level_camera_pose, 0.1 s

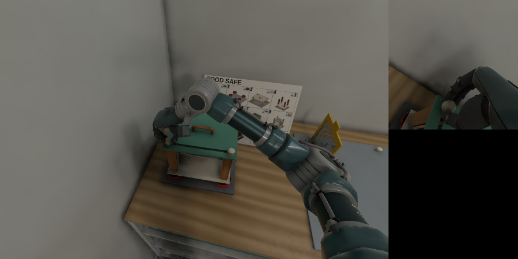R -87 473 388, -1 100 5, -97 -2 25, 15, tips 15 31 124, 23 60 125, 6 61 125, -10 43 56, -22 41 51. Base. Head -2 48. Camera 717, 0 74 67, 100 0 0
R478618347499600505403498525015t500500500i500500500m500500500r500500500l500500500 B500500500 E500500

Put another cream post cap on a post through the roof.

R478619347499600505403498525000t501508498i499497499m500495499l501500500
